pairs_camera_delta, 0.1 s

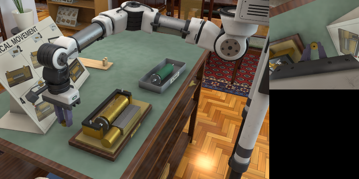R -222 100 799, 0 85 53, -87 -26 41, 24. Base. Camera 1391, 0 -85 -52

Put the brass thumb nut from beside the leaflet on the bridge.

position x=+13 y=-40 z=-32 rotation rx=+0.0 ry=+0.2 rz=+0.1 grip=-23
